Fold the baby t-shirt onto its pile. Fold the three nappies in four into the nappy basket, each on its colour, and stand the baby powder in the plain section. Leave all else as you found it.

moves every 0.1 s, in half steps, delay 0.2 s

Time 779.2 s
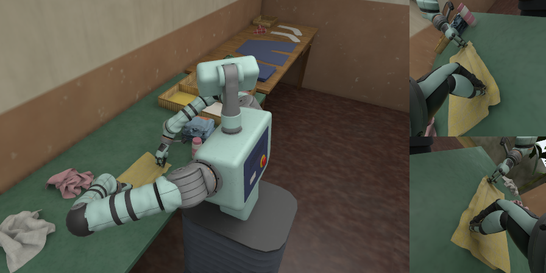C537 R450747522501600500441500419000t514534605i518543606m503537604e520669572 L420747467499600501461501408000t510465605i518460605m503460605e417670381

hold
R502500501t503531484
R501500503t502520491i498489495m501501499 L499500497t505481491i498510495m501501498
R501498506t500497498i499507500m500516502 L498502496t503503498i500491500m500486501
R504498508502502501500t499481500i500520500m499522502 L499502494t502520500i501480501m500477501
R504498508t499476500i501520499m500525501 L497500493t505523500i503477500m501480501
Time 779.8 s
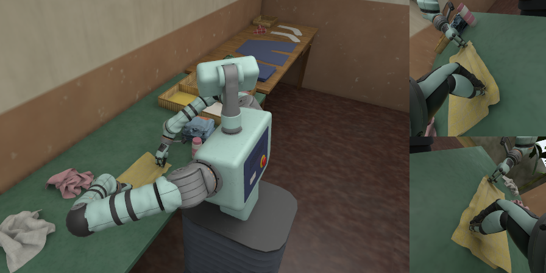C537 R450747522501600500441500419000t513535605i517544606m503539604e520669572 L420747467499600501461501408000t509466605i516458605m503459605e417670381

R504496508i501518498m502520499 L496496492i502480500m501486500
R505496511t500490500i500508499m501510499 L497494491t501510500i500490500m501492500
R506496509t500497500m501503500 L497494491t500502500i500497500m500496500
R507496507 L497496491m500498500
R505498506m500499500 L498496492
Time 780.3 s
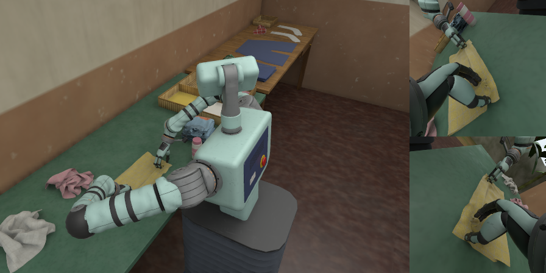C537 R451748525500600500440501420041t512513605i518566605m504567605e522669573 L418747465499600501461500408040t513487604i518434606m504436605e418670379

R503498502t500501500
L501498498
hold
hold
R503482499t500502500i500498500m500498500e496486502 L502482497498500499500t500498500i500503500m500502500
R503464499t500504499m500499500 L502468497t500493499i500505499m500503499
